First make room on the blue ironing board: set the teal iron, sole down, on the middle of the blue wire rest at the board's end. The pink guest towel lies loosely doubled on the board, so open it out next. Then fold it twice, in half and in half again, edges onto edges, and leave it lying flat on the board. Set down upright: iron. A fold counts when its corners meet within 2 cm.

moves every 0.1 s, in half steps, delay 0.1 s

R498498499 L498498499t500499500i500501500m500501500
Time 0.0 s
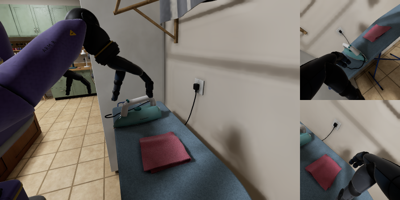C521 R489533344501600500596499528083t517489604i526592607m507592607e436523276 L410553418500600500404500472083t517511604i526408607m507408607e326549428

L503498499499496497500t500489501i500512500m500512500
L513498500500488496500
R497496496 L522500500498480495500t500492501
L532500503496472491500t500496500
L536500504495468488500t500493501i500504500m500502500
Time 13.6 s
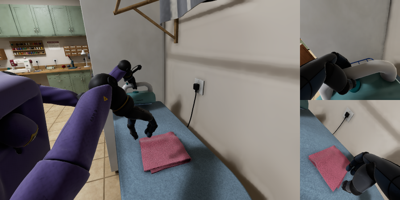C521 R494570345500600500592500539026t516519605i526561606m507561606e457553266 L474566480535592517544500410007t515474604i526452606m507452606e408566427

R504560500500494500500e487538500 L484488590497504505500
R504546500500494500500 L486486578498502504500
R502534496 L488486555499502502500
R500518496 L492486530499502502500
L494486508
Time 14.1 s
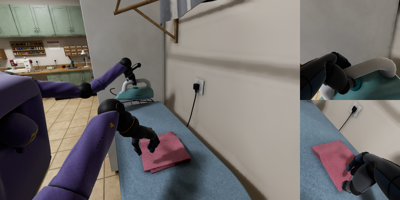C521 R495585346500600500590500544026t516519605i526561606m507561606e454562265 L472566502531594514541500409007t516474604i526452606m507452606e406555437

hold
R497498496
hold
hold
Lt507481493m500509495
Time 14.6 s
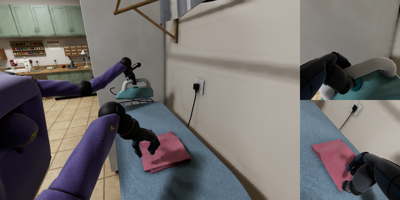C521 R495586346500600500590500544026t516519605i526561606m507561606e453562264 L471566504531594513540500409007t517474604i526452606m507452606e406553438

R496494496 L495486493
L496484491
R498494495
Lt505482494i500515492
hold
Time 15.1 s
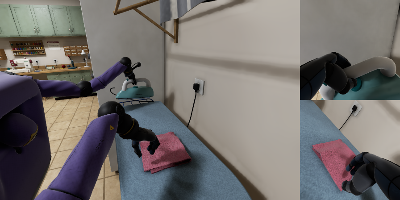C521 R495586346500600500590500544026t516519605i526561606m507561606e453562264 L471565503531594513540500409006t518474604i526452606m507452606e406553438

hold
hold
hold
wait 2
R496496498
Re505506503 L496486496e505500503
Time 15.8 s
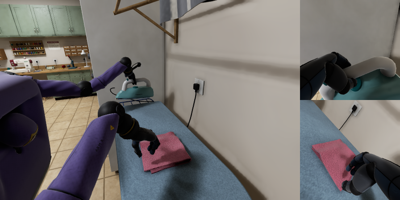C521 R495586346500600500590500544026t516519605i526561606m507561606e453562264 L471565503531594513540500409006t517474604i526452606m507452606e406553438

R497494496e510512503 Le509506504
Re512514504 L496486496e509508504
Re511514505 Le509506504
Re513518506 Le511510505
Re514520507 Lm500510494e513514504
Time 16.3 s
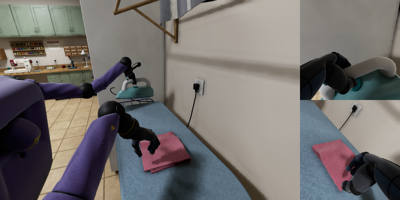C521 R495586346500600500590500544026t516519605i526561606m507561606e456565264 L471565504531594514540500409006t517474604i526452606m507452606e408557439

Re517522506 Le515516505
Re519524507 Le517518506
R497494496e520526510 Le519518507
Re521526511 L495486493e519518507
Re521526511 Le519518507
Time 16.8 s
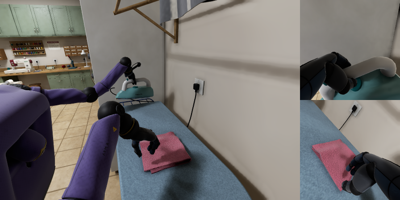C521 R495586346500600500590500544026t516519605i526561606m507561606e460571266 L471565504531594513541500409006t517474604i526452606m507452606e412564441

Re521524511 Le519516507
Re521524512 L496488496e519514507
Re521524512 Le519514507
R499496497e519522512 Le517512506
R499498497e519522512 L496488496e517510506
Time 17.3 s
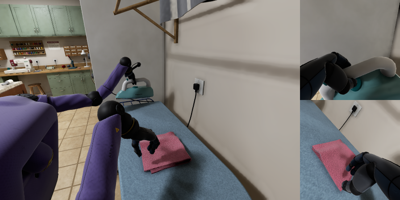C521 R495586346500600500590500544026t516519605i526561606m507561606e466578269 L471565503531594514541500409006t517474604i526452606m507452606e416571443

Re517520511 Le515508505
Re513518509 L496490496e513506504
R497498496e512514508 Le510502503
Re510512507 L496490496e511502501
Le509506500
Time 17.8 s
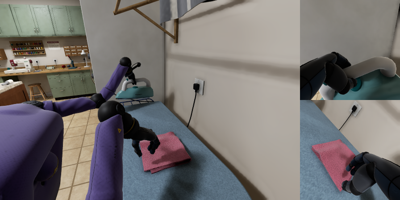C521 R495586346500600500590500544026t516519605i526561606m507561606e471583271 L471565504531594514541500409006t517474604i526452606m507452606e419575445

R499498497 L498492495
Lt504482495i500514493m500511494
hold
hold
hold
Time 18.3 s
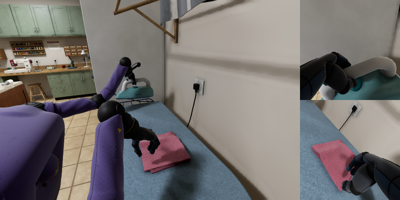C521 R495586346500600500590500544026t516519605i526561606m507561606e471583271 L471565503531594514541500409007t517474604i526452606m507452606e420576445

L496488496
L495488497
L495492515502498501500
L494498535504498502500
L492506543504496500500
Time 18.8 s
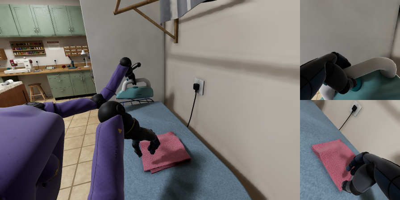C521 R495586345500600500590500544026t516519605i526561606m507561606e471583271 L471566505530594514541500409007t517474605i526452606m507452606e420575446

L491512540504496500500
L494514530
L495510520
L494502508
hold
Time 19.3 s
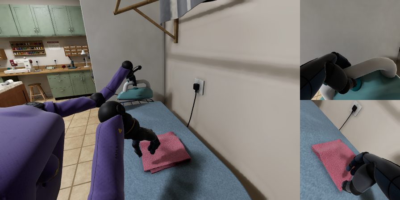C521 R495586346500600500590500544026t516519605i526561606m507561606e471583271 L470572516529594517543503410007t516474605i526452606m507452606e417575449

hold
hold
hold
hold
Lt506482494m500512493
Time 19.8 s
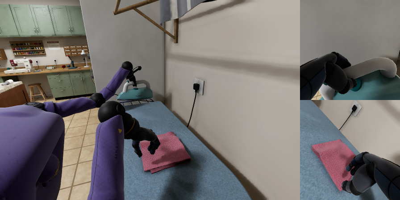C521 R495586346500600500590500544026t516519605i526561606m507561606e471583271 L470572516529594517543503410007t516474605i526452606m507452606e417575449

hold
hold
L496490494
L496494494
L497498492
